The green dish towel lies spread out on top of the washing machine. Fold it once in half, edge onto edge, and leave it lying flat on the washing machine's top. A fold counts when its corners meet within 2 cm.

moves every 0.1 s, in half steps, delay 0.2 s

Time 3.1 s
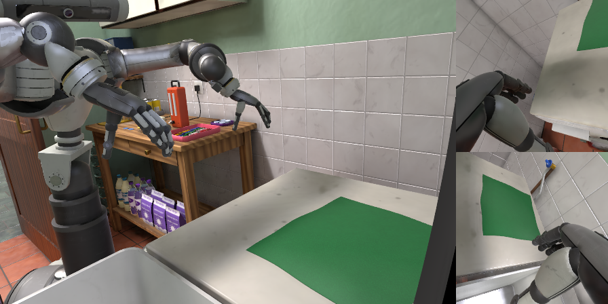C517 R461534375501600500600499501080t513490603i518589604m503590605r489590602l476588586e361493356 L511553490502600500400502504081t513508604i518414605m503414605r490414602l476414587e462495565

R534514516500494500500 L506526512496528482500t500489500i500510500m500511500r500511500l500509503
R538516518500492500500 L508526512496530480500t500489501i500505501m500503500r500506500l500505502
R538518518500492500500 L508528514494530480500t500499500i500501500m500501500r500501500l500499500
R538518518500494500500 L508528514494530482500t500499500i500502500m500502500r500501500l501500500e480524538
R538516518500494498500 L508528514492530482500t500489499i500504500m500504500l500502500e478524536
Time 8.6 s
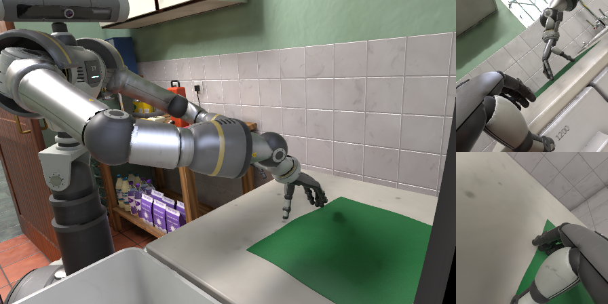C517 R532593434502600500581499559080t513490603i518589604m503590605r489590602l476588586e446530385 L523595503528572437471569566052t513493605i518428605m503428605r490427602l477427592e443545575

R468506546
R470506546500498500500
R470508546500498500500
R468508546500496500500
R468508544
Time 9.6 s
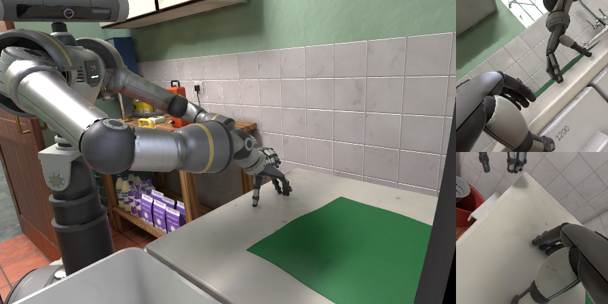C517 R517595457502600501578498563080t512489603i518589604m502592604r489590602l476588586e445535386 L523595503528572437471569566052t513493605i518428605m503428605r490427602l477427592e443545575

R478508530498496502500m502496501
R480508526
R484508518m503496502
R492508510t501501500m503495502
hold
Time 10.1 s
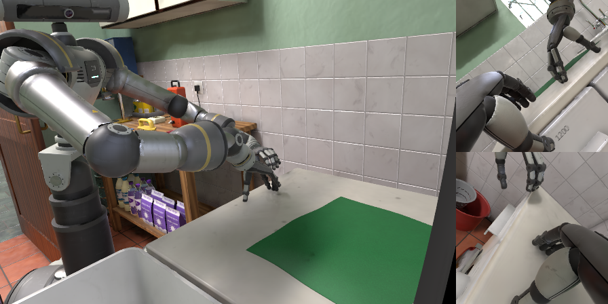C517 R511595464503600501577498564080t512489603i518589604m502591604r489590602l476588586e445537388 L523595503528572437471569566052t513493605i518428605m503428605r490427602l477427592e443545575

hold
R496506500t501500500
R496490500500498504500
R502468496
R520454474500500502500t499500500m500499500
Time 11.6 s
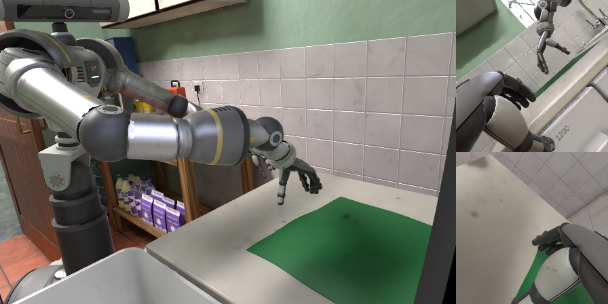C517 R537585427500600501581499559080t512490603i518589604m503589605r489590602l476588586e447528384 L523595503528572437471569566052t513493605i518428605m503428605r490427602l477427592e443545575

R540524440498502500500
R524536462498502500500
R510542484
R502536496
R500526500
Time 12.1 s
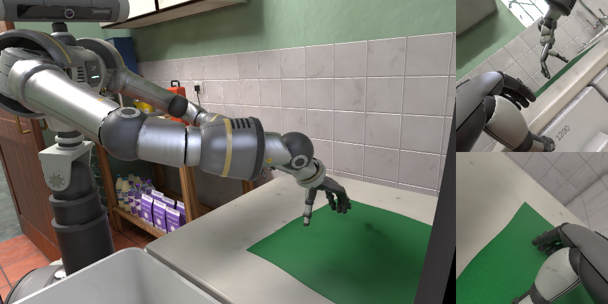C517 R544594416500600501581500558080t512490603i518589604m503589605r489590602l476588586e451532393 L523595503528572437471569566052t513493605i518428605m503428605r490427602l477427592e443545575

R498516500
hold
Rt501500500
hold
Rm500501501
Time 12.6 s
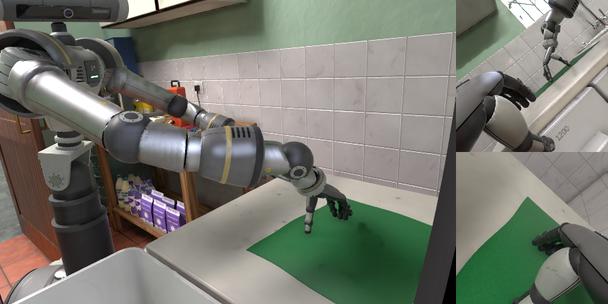C517 R545594416502600501582498558080t512489603i518589604m503589605r489590602l476588586e451533394 L522595503528572437471569566052t513493605i518428605m503428605r490427602l477427592e443545575

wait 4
Rm499502501
R496512504
R492512508t501501500
R488512514
R484510520t502501500
R480510526498498504500t502501500
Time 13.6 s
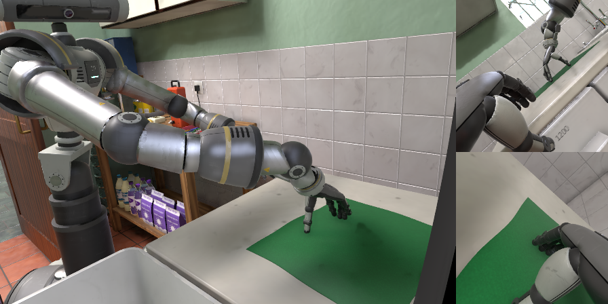C517 R544594417502600501582498558080t512490603i518589604m502591605r489590602l476588586e450533393 L523595503528572437471569566052t513493605i518428605m503428605r490427602l477427592e443545575

R476510530t502501500m502499501
R474510532500496504500t502502500m502498501
R474510534m503497501
R474510534m503496500
R476510530m503495500
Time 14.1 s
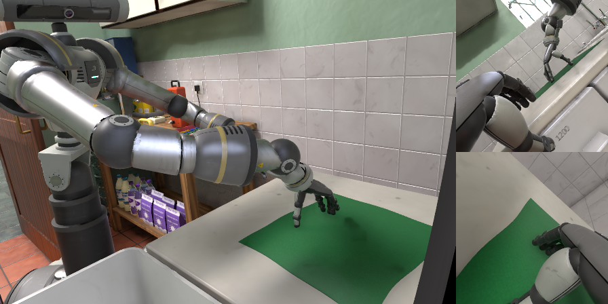C517 R539594424502600501581498559080t513493603i518589604m502593605r489590602l476588586e447533389 L523595503528572437471569566052t513493605i518428605m503428605r490427602l477427592e443545575

R480510524500498504500
R486510518t501501501m502495501
R490510510m501496501
R494510504498498502500
Rt501501500
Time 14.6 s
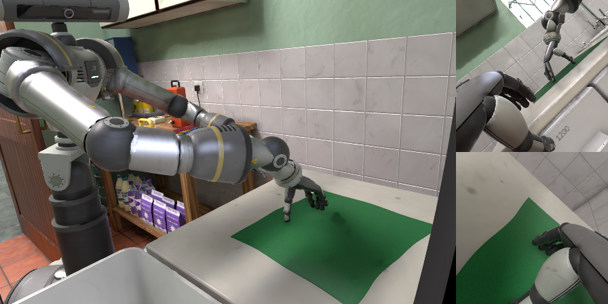C517 R535594430501600501580498560080t513493603i518589604m504590605r489590602l476588586e446533387 L523595503528572437471569566052t513493605i518428605m503428605r490427602l477427592e443545575

hold
Rm500497502
hold
hold
Rt501499500
Rt500498500
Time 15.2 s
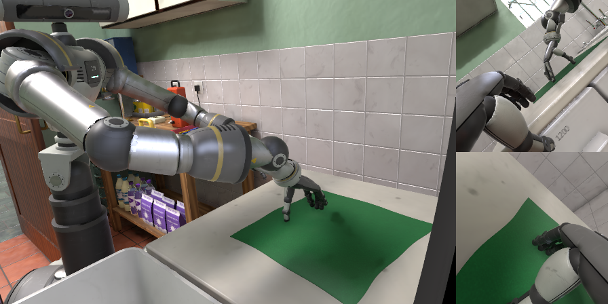C517 R535594430502600501580498560080t514492603i518589604m504589606r489590602l476588586e446534387 L523595503528572437471569566052t513493605i518428605m503428605r490427602l477427592e443545575

Rt500497500m500497501
R494512502t500499500
R492512506
R486512514t500501500
R480512524498498504500t500502500
R476510528m502497500
R470512536500496504500t500502500
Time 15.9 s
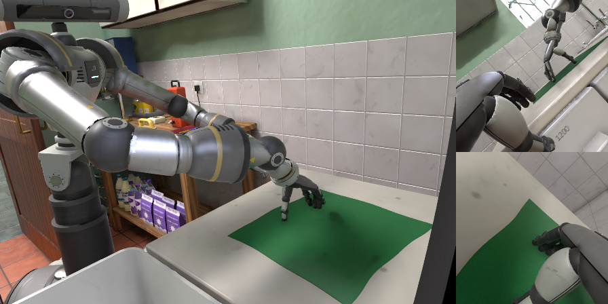C517 R533594433502600501580498560080t513491603i518589604m502589606r489590602l476588586e445534386 L523595503528572437471569566052t513493605i518428605m503428605r490427602l477427592e443545575

R466512542500496504500
R464510544498496504500t501501500m502498501
R464510546498496504500
R464512548500496504500t502501501m502499501
R462512548500496504500t502500500
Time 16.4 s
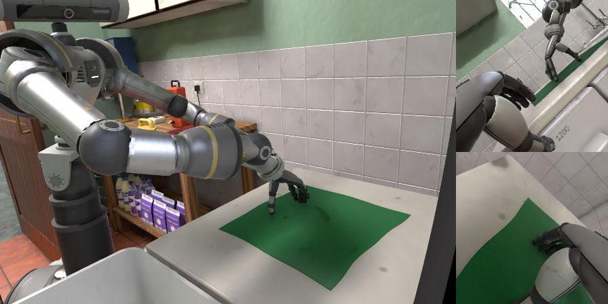C517 R525594443502600501578498562080t512493603i518589604m503589605r489590602l476588586e444535385 L523595503528572437471569566052t513493605i518428605m503428605r490427602l477427592e443545575

R462512548498496504500
R462512548498496504500t502501500
R464512546
R464510544500496504500
R468510540
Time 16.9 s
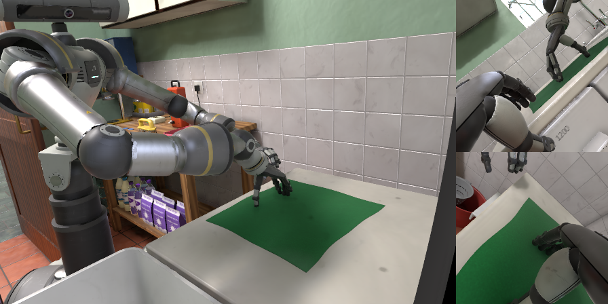C517 R516594456502600501576498565080t513493603i518589604m504590605r489590602l476588586e443537386 L523595503528572437471569566052t513493605i518428605m503428605r490427602l477427592e443545575

R472510534498496504500
R474510528
R478510524
R482510518
R488510512
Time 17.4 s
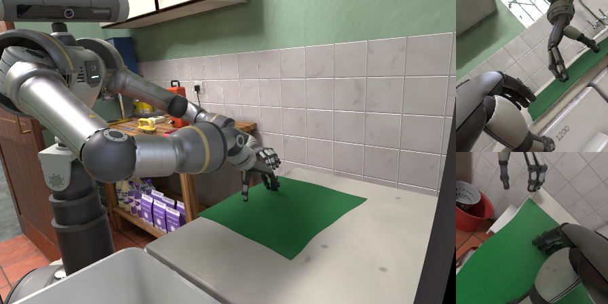C517 R510594464501600501575498566080t514493603i518589604m504590605r489590602l476588586e443539388 L523595503528572437471569566052t513493605i518428605m503428605r490427602l477427592e443545575

R492510508m501496501
Rm501496502
hold
Rt500501500
Rt499498501
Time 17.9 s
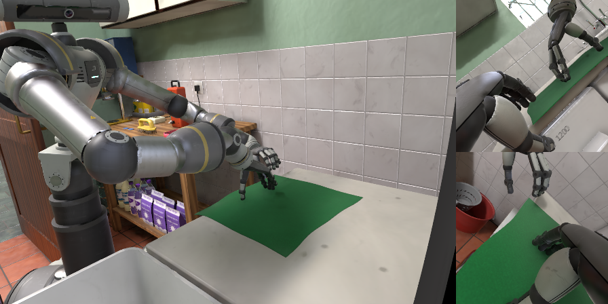C517 R510594465502600502575498566080t514493603i518589604m503590606r489590602l476588586e443540388 L523595503528572437471569566052t513493605i518428605m503428605r490427602l477427592e443545575

R494512500498498504500t499497500m501497501
Rt499497500
R494512500t499497500
hold
Rt499498499
hold
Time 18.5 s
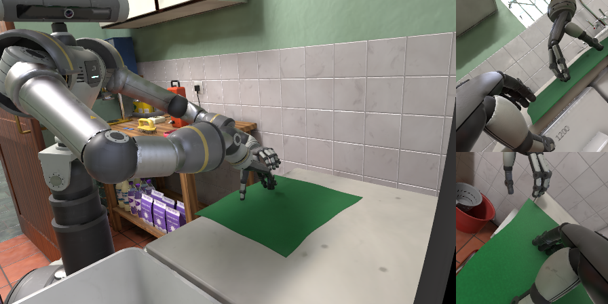C517 R509594465502600501575498567080t513490603i518589604m503590606r489590602l476588586e443540388 L523595503528572437471569566052t513493605i518428605m503428605r490427602l477427592e443545575

hold
Rt501501501
hold
hold
R492490498500502502500t500505502i500498501m501496500r500497500l500498501
R486468496502504500500t500508502i500494501m500493500r500494500l500496502 L502500500
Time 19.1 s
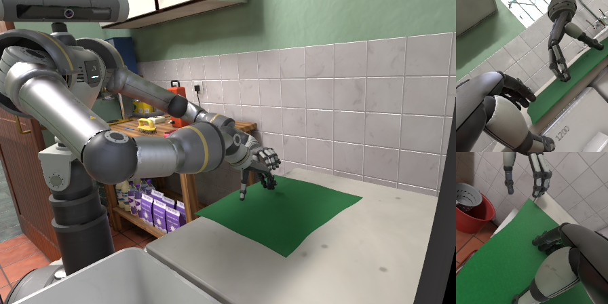C517 R509594465502600502575498567080t512489603i518589604m503590605r489590602l476588586e443540388 L523595503528572437471569566052t513493605i518428605m503428605r490427602l477427592e443545575

R476448490506508492500t500511501i500491501m500492499r500491500l500493503 L502498498498502500500
R462446480510514486500t500511500i500489500m499491499r500490500l500493503
R448464474514516482500t500510500i500490500m500490500r500489500 L500500498
R442480472514516478500i500496500m500497500r500494500l500495503
R440490470516518476500t501524498i500487500m500492500r500495500l501495502 L502500500
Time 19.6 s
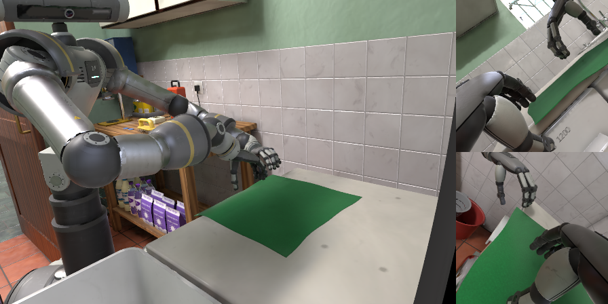C517 R500583460514599510580483557058t513504605i518575605m503576605r490576602l476579590e434538378 L523595503528572436471570566052t513493605i518428605m503428605r490427602l477427592e444545575

R440494470516518476500t500501500i500498500m500498500r500499500
R438500470514518474500t500505499i500496500m500497500r500498500 L500500498
R438502472512518474500t500490500i500504500
R440504472512518474500t500494500l500499500
R442506472512518474500e414512485 L502500500
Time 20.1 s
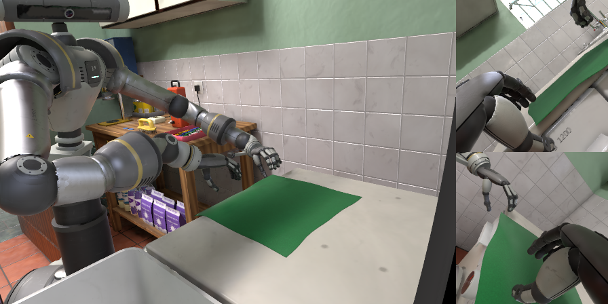C517 R485582453536591518582459541046t513512604i518570606m503573605r490573602l477575591e410544367 L523595503528572436471570566052t513493605i518428605m503428605r490427602l477427592e444545574

R442508474510520474500e420514494
R446510476506524476500 L502500498
R452516480504526478500
R458518482504528480500
R464524486502530484500 L500500500
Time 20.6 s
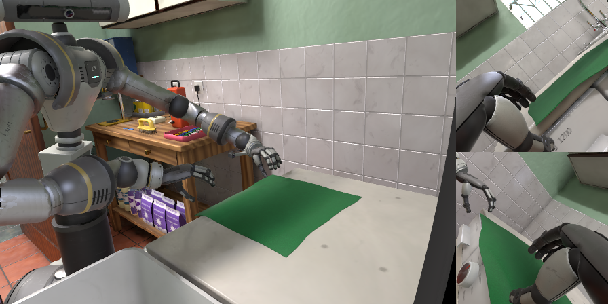C517 R470584445561578514576437518052t513507605i518572606m503572605r490573602l477574591e389549366 L524595502528572436471570566052t513493605i518428605m503428605r490427602l477427592e444545574

R474528490500532488500
R484532496498532494500 L502500500
R490532500498530498500
R494528500500528500500
R496524500500524500500
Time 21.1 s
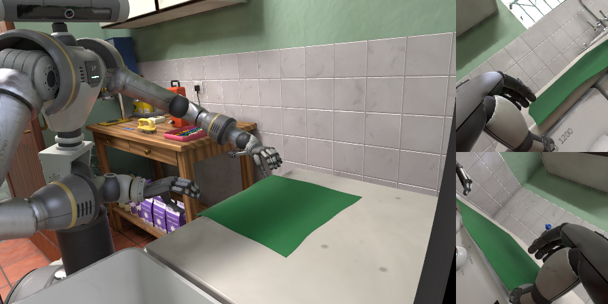C517 R465591443568573495573431496052t513507605i518572606m503572605r490573602l477574591e377561377 L524594502528572436471570566052t513493605i518428605m503428605r490427602l477427592e444545574

R498518500500518500500 L500500498500502500500
R498514500498512500500
R498508500
R498504500500502500500
hold
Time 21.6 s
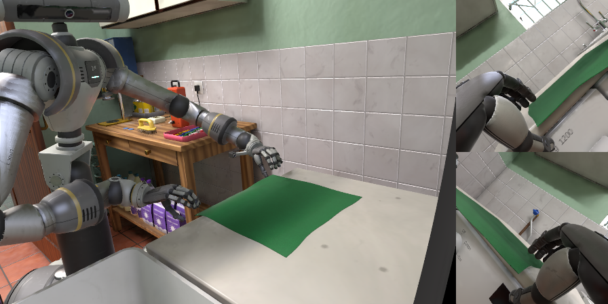C517 R464595443567573486571431487052t513507605i518572606m503572605r490573602l477574591e374567385 L524594502527572436472570566052t513493605i518428605m503428605r490427602l477427592e445544574

hold
R512506502e514502502 L500510492500498500500
R524514504502500500500 L500518482
R534516504 L502522474502498500500
R538516502500500498500 L508518470
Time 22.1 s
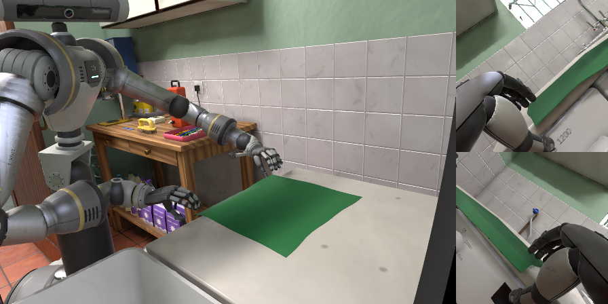C517 R466597443568572487571431486052t513507605i518572606m503572605r490573602l477574591e376568386 L524596500528572436471570566052t513493605i518428605m503428605r490427602l477427592e445546572

R542510496 L512510462
R542502492500500500500 L516502460
R534486492 L514488468
R522474496 L508476480
R510468498 L502468492
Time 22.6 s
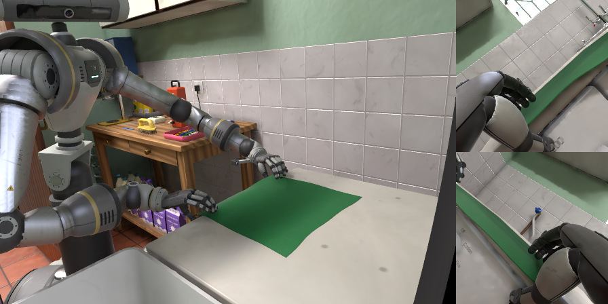C517 R477598442568572487571431486052t513507605i518572606m503572605r490573602l477574591e382570389 L527598491528572437471569566052t513493605i518428605m503428605r490427602l477427592e448547564

R502470498e510494490 L500468498
R500472500 L502472500
R502478500 L500480498
R502488500 L500488498
hold
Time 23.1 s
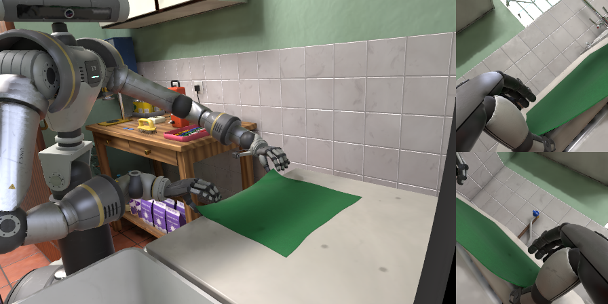C517 R479590442568572487571431486052t513507605i518572606m503572605r490573602l477574591e384569387 L528590490528572437471569566054t513494605i518428605m503428605r490427602l477427592e449544568

hold
R498502500t500501500i500499500m500498500r500498500l500497500 L500500502t500499500i500502500m500502500r500502500
R494502500t500504500i500496500m500495500r500495500l500494500 L498502504t500496500i500505500m500505500r500505500l500502499
R494504500 L498502506i500505500l500502499
R496504500t500504500i500496500m500495500r500495500l500495500 L498502506t500496500i500505500m500505500r500505500l500502499
R496502500t500504500i500495500m500495500r500495500l500494500 L498502504t500496500i500505500m500505500r500505500l499499499
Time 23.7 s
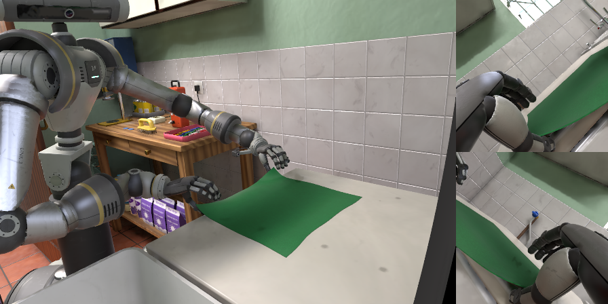C517 R478590442568572487571431486047t513509605i518569606m503569605r490569602l477569592e384569387 L527590490528572437471569566047t513491605i518432605m503432605r490431602l478430593e449543568

R494502502t500504500i500495500m500495500r500495500l500494500 L498504504t500496500i500505500m500505500r500505500l499498498
R494502502t500504500i500495500m500495500r500495500l500495500 L498502504t499496500i500505500m500505500r500505500l499494498
R494504500t500504500i500494500m500495500r500495500l500495500 L498502506t499496500i500505500m500505500r500505500l499493498
R496504500t500505500i500494500m500495500r500495500l500495500 L498504504t500496500i500505500m500505500r500505500
R496504500t500505500i500494500m500495500r500495500l500495500 L498504504t500495500i500505500m500505500r500505500
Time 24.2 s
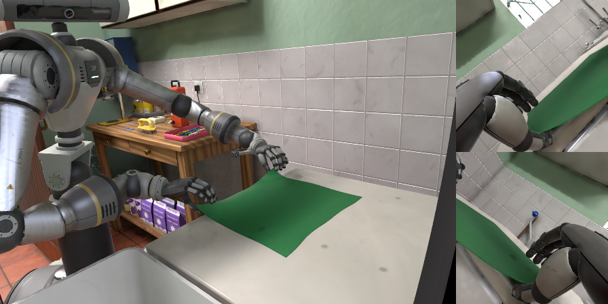C517 R476591442568572487571431486034t513515605i518562606m503562605r490562602l477561592e383569387 L527591492528572437471569566034t513486605i518439605m503439605r490438602l477427592e448544569

R494502500t500505500i500494500m500495500r500495500l500495500 L498502504t500495500i500505500m500505500r500505500
R494502500t500505500i500494500m500495500r500495500l500495500 L498502506t500495500i500505500m500505500r500505500
R496502502t500505500i500494500m500495500r500495500l500495500 L498504504t500495500i500505500m500505500r500505500
R496504502t500506500i500494500m500495500r500495500l500495500 L498504504t500495500i500505500m500505500r500505500
R494504500t500506500i500494500m500495500r500495500l500495500 L498504504t500495500i500505500m500505500r500505500
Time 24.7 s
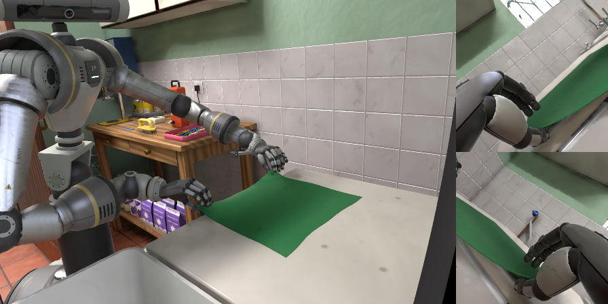C517 R475591442568572487571431486019t513522605i518553606m504554605r490554602l477553592e382569387 L526591493528572437471569566020t513479605i518447605m504446605r490446602l477424591e447544570

R494502500t500506500i500493500m500495500r500495500l500495500 L498502506t500495500i500505500m500505500r500505500
R496502500t500506500i500493500m500495500r500495500l500495500 L498502506t500495500i500505500m500505500r500505500
R496504502t499506500i500493499m500495500r500495500l500495500 L498502504t500494500i500505500m500505500r500505500
Rt499506500i500493498m500495500r500494500l500495500 L500502502t500494500i500506500m500505500r500505500
R498500500t500506500i500494498m500495500r500494500l500495500 L500500502t500494500i500506500m500506500r500505500
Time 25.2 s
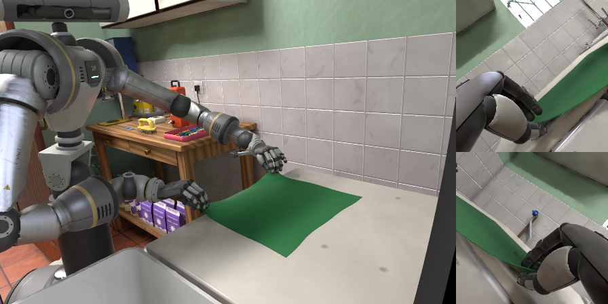C517 R474592442568572487571431486004t513529605i518545606m504547605r490548602l477546592e381569387 L526592494528572437471569566007t513473605i518453606m504453606r490452602l477424591e447544570

Rt500508499m500494499r500494500l500496500 Lt500494500i500506499m500506500r500506500
Rt500505499m500494499r500495500 Lt500493499i500506498m500506499r500506500
R498502500t500510497i499497499m500498499 Li500502499m500502499l500501500
Rt501517495i499493498m500496498 L500502500t501487496i499507498m500505497
Rt502524491i498490496m501495497 Lt501480493i498510496m501507496l500502501
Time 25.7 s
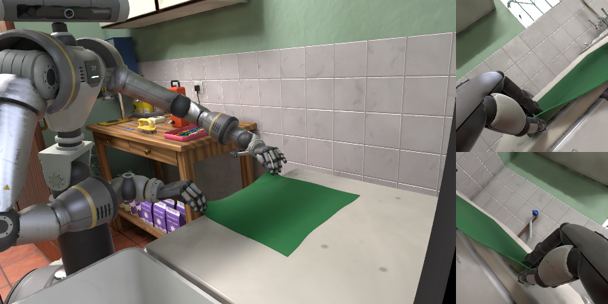C517 R473592442568572487571431486000t512530606i518542606m503542606r490539603l476540592e380569387 L526592494528572437471569566000t513470606i518457606m503458607r490461603l477424591e447544570

Rt503525490i498488495m501493496 Lt502476491i498513495m501509496
Lm501508496
Ll501500500
Rt504524491 Lt503476490i500513495m501508496
hold
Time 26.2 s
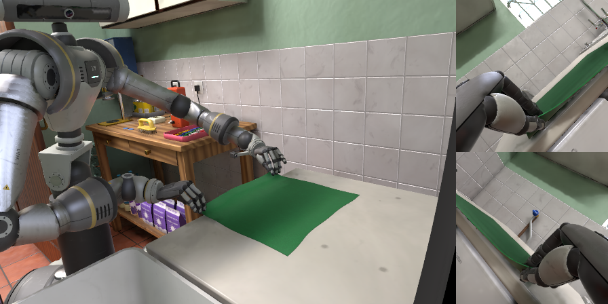C517 R473593442568572487571431486000t511533606i514542605m504543606r490538603l476540592e380569387 L526592494528572437471569566000t512468606i516457606m503458607r490462602l476426592e447544570

L500500502
hold
hold
R500482500 L500484500
R504462496 L500464498498498500500
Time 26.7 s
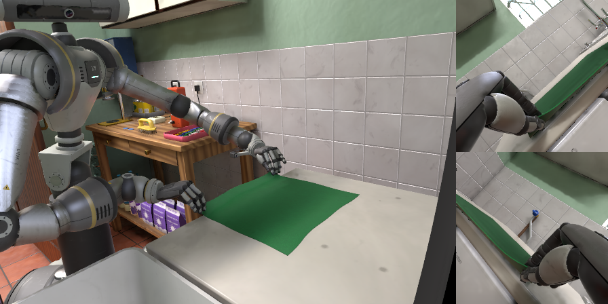C517 R473592443568572487571431486000t511533606i514542605m504543606r490538603l476540592e380569387 L526592495528572437471569566000t512468606i514457605m503458607r490462602l477426592e447544570

R518448480500492504500e522472464 L498448492500490502500
R534442462500484508500e536446434 L494440486502480502500
R548438444502478510500e543420416 L494436478502472500500
R554438436502474510500e545398408 L492440474502468500500
R558438434500472512500 L490440474502466502500
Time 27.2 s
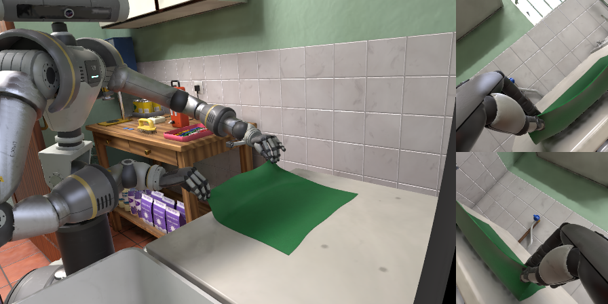C517 R482577433565576496576435495000t511533606i514542605m504543606r490538603l476540592e387558374 L525577491538573443460569561000t512468606i514457606m503458607r490462602l477426592e444539578

R558436434500472514500 L490438474502466502500
R552430434500474512500 L492432472502468502500
R546426436500478512500 L490430470502472502500
R538420440500482512500 L492422468502476502500e526464488
R528414442498484512500 L492416466504480504500e536452484
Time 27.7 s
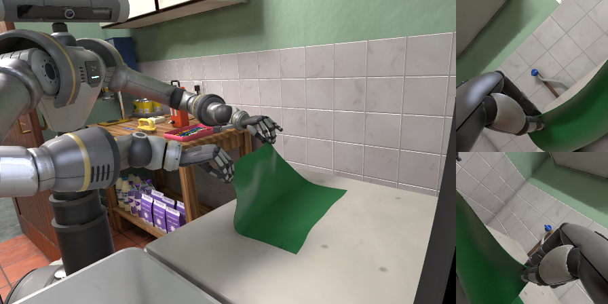C517 R496558416555583509582444515000t510532606i514542605m504543606r490538603l476540592e395525356 L523559484551575457442566547000t512468606i514457606m503458607r490462602l477426592e444537580

R514408446498490510500 L490408466504486504500e538450480
R506408452500494510500 L490408466504490504500e538448478
R504410458498496508500 L494408466502492502500e536444474
R502414460498496508500 L494414468502494502500
R500426466500496508500 L492424472502496502500
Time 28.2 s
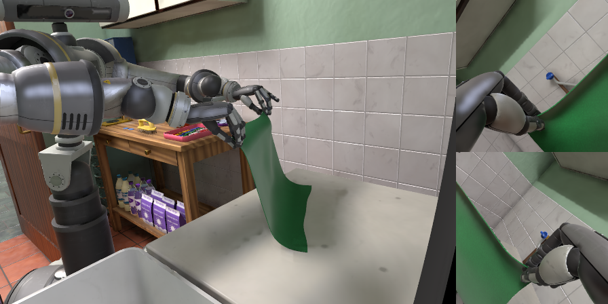C517 R499536404548587512584451522000t509533606i514542605m504543606r490538603l476540592e392500352 L521536475553577465435564542000t512468606i514457606m503458607r490462602l477426592e454523575

R500438474500496506500 L494438478502496502500
R500454480498498504500 L498454484
R500468484498498504500 L498466488502498502500
R500482492 L498482494
hold
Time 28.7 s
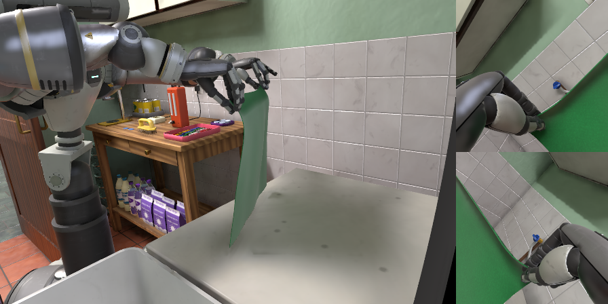C517 R499520397543590512586456525000t509533606i514542605m504543606r490538603l476540592e389493352 L519520469552579467433562541000t512468606i514457606m503458607r490462602l477426592e460514569

L502500502
L502500502
hold
hold
hold
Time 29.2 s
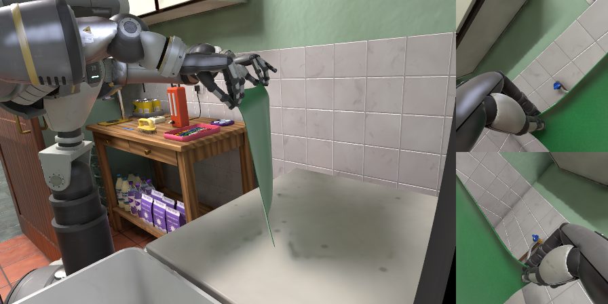C517 R499520397542590512586456525000t509533606i514542605m504543606r490538603l476540592e389493352 L519520469552579468433561541000t512469606i514457606m503458607r490462602l477426592e460513569

hold
hold
hold
hold
R518510494 L518512496
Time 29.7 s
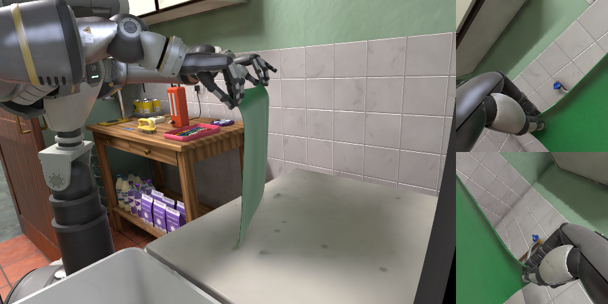C517 R499520397542590512586456525000t509533606i514542605m504543606r490538603l476540592e389493352 L519520469552579468433561541000t512469606i514457606m503458607r490462602l477426592e460513569

R536524488 L536524490e506506484
R554540482502500500500 L554538484500500500500e510512474
R564546480 L564544482e510518466
R564554482 L564554482e510526460
R560562482500498498500 L562562482e510528458
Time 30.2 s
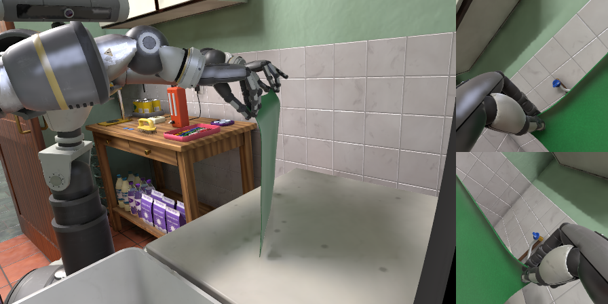C517 R510527394543590513586456525000t509533606i514542605m504543606r490538603l476540592e400514354 L530527466552579468433561541000t512469606i514457606m503458607r490462602l477426592e462516563

R560566482500496498500 L562568482
R560568482500496498500 L562568482502500500500
R558568482500496498500 L560570482502498502500
R556568482500496498500 L558570482
R556568482500496498500 L558570482
